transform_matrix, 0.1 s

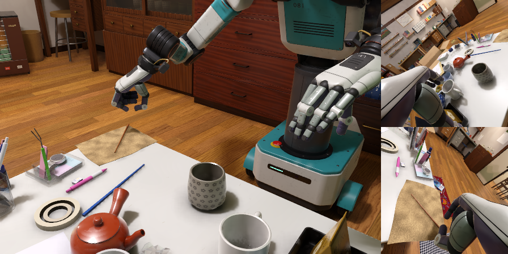R 528 -355 438, -3 1 -100, 76 -65 -3, 2, tips 18 32 103, 19 61 103, 6 36 86, -9 31 77, -19 32 70. L 573 181 577, 18 -7 -98, -88 42 -19, 93, tips 15 10 122, 21 -103 119, 4 -105 123, -13 -106 119, -28 -102 98. Camera 1083 308 817, -70 -56 -45, -63 78 1
right matrix: 0.651 0.759 -0.027 0.528 0.759 -0.651 0.011 -0.355 -0.009 -0.027 -1.000 0.438; gripper: 0.002; thumb: 0.018 0.032 0.103; index: 0.019 0.061 0.103; middle: 0.006 0.036 0.086; ring: -0.009 0.031 0.077; little: -0.019 0.032 0.070
left matrix: -0.430 -0.884 0.183 0.573 -0.903 0.425 -0.067 0.181 -0.018 -0.194 -0.981 0.577; gripper: 0.093; thumb: 0.015 0.010 0.122; index: 0.021 -0.103 0.119; middle: 0.004 -0.105 0.123; ring: -0.013 -0.106 0.119; little: -0.028 -0.102 0.098

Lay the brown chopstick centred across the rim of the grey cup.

right matrix: 0.708 0.706 -0.014 0.541 0.706 -0.708 0.011 -0.353 -0.002 -0.018 -1.000 0.431; index: 0.018 0.063 0.104; middle: 0.006 0.037 0.087; ring: -0.009 0.031 0.078; little: -0.018 0.032 0.071
left matrix: -0.461 -0.863 0.207 0.574 -0.888 0.451 -0.096 0.206 -0.011 -0.228 -0.974 0.584
